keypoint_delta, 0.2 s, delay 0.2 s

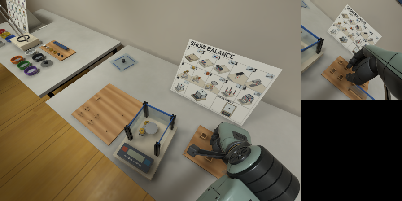R 201 480 164, -1 100 1, 48 -1 88, 17, tips 19 38 149, 31 74 150, 8 74 150, -13 49 79. Base. Camera 661, -2 79 61, 100 3 0

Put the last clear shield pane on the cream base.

R540507478495499496508500498t500500500i500500500m500500500r500500500 B500500500
